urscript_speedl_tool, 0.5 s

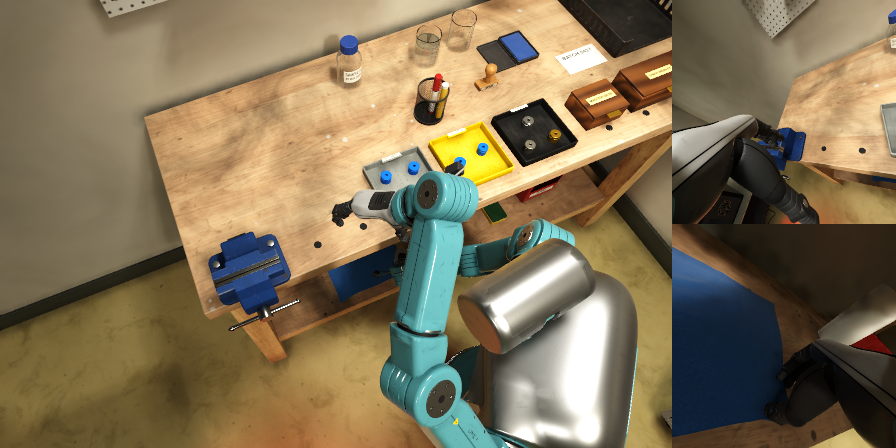R 181 1657 663, 1 100 0, 23 0 97, 33, tips 15 22 124, 21 69 125, 4 70 125. L 42 772 385, 0 100 0, 93 0 -37, 96, tips 15 12 123, 21 -106 124, 4 -106 125. Camera 1919, -3 89 45, 100 3 0

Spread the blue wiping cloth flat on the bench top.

speedl(in_tool([0.000, 0.001, 0.002, 0.00, 0.00, 0.00]), a=5) # right
rq_move(209) # right
set_thumb([0.000, 0.008, 0.000]) # right
set_index([0.000, -0.016, 0.000]) # right
set_middle([-0.001, -0.017, 0.000]) # right
speedl(in_tool([0.000, 0.000, 0.000, 0.00, 0.00, 0.00]), a=5) # left
rq_move(0) # left
set_thumb([0.000, 0.000, 0.000]) # left
set_index([0.000, 0.000, 0.000]) # left
set_middle([0.000, 0.000, 0.000]) # left
